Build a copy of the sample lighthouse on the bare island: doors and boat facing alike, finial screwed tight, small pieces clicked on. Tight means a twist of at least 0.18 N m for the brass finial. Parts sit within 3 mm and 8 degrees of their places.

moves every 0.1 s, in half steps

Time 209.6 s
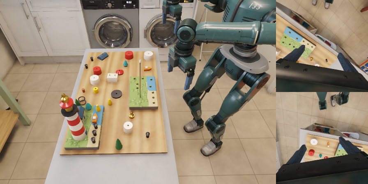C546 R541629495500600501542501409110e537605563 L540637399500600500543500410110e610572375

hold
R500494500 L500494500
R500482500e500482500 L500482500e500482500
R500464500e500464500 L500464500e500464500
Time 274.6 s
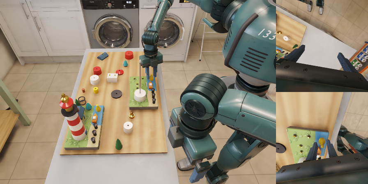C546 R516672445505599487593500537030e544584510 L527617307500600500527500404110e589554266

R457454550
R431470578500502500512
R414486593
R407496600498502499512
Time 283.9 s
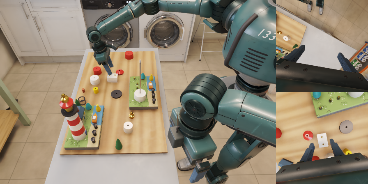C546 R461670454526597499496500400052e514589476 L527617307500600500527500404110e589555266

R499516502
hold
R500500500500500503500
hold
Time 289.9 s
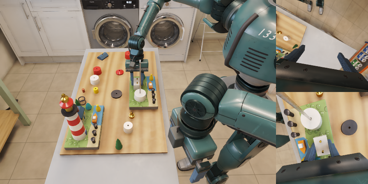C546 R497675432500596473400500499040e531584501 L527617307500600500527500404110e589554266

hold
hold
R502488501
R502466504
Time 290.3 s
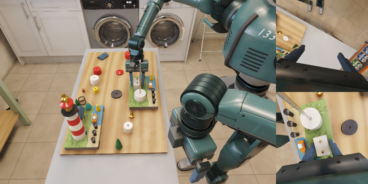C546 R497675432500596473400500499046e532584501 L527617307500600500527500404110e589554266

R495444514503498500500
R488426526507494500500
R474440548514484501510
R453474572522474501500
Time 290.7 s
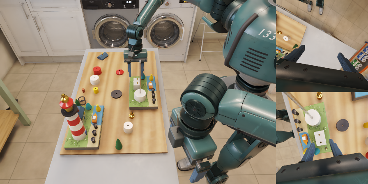C546 R494662438501598478400499494052e536580505 L527617307500600500527500404110e589554266

R439504590528468503511e488490489
R435512596529466505500e484488485
R433512598530464507505
R433510595528464509500
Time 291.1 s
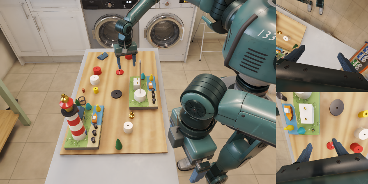C546 R481664457500600498405500470068e533579503 L527617307500600500527500404110e589555266

R432512596529466512504
R430512595528466513500
R429512594526466515500
R429510594527466518500e494504495
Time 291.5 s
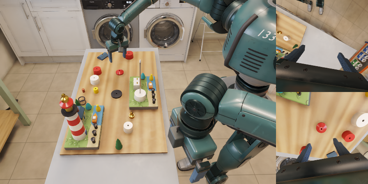C546 R467666477490598516415500447072e531580501 L527617307500600500527500404110e589555266

R427510593524464521500e497504498
R428510591521464521500e502514501 Le501500498
R429514590521466521504e502524501
R433516582519470522500e497524498
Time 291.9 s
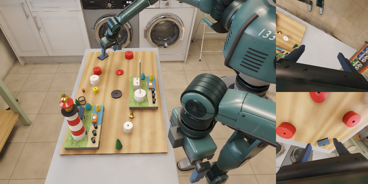C546 R453668497471592528431500428074e531582501 L527617307500600500527500404110e589555266

R443522565514476518500e493522492
R461528541509484512500e490516487
R478526519
hold
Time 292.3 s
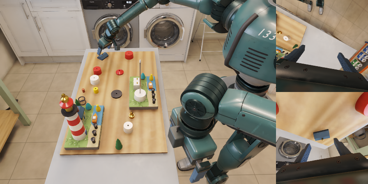C546 R444673507460587530440500420076e529586499 L527617307500600500527500404110e589555266

hold
R501500498499500502503
R500500500
R500500500500500500495
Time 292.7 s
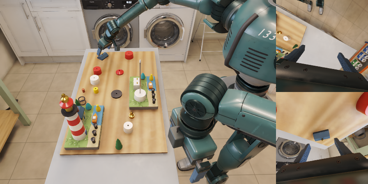C546 R444673507460587530440500420079e529586499 L527617307500600500527500404110e589555266

hold
hold
hold
R493522502
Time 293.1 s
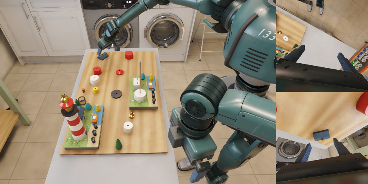C546 R444673507460587530440500420074e529586499 L527617307500600500527500404110e589555266

R488544506
R488550506
R488540506
R495524504
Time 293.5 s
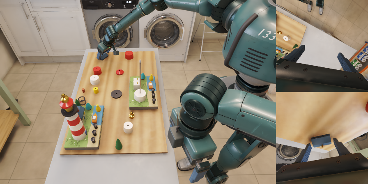C546 R441682508460587530440500420074e525592493 L527617307500600500527500404110e589555266

R499508502
hold
R500500500500500500460
R500500500500500500460
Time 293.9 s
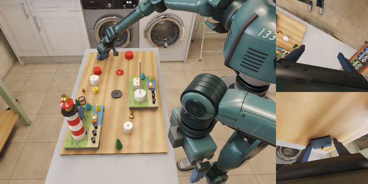C546 R441683508460587530440500420068e525593493 L527617307500600500527500404110e589555266

R500500500500500500460
R500500500500500500460
R500498500500500500490
R500484500500500500490
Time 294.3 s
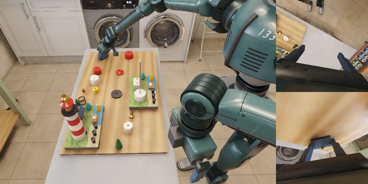C546 R441683508460587530440500420059e525593493 L527617307500600500527500404110e589555266

R500468500500500500490
R499450502
R500446500
R500462500
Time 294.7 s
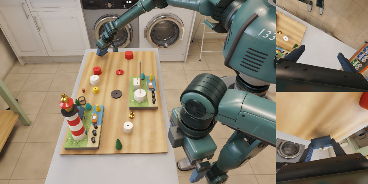C546 R441674508460587530440500420059e527588497 L527617307500600500527500404110e589555266

hold
hold
R500500500
R502498497
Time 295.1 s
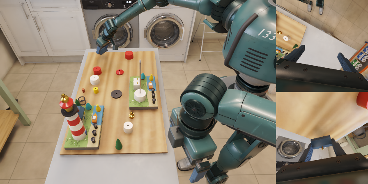C546 R441673508460587530440500420059e528588497 L527617307500600500527500404110e589555266

R512496484500496500500
R524494468500492500500e517480518
R541488446500486500500
R557484425500480500500
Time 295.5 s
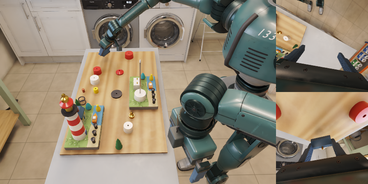C546 R447671500458587527446500416059e531584501 L527617307500600500527500404110e589555266

R568482411500478500500
R573482404500476500500
R573482400500476500500
R573482400500476500500
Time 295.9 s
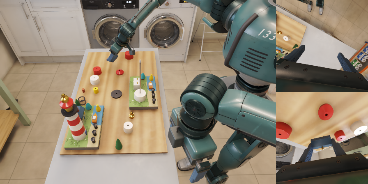C546 R462667479453586519461500408059e539583508 L527617307500600500527500404110e589555266

R573482400500474500500e513490512
R574482403500474500500
R574480403500476500500
R575482401500476497500
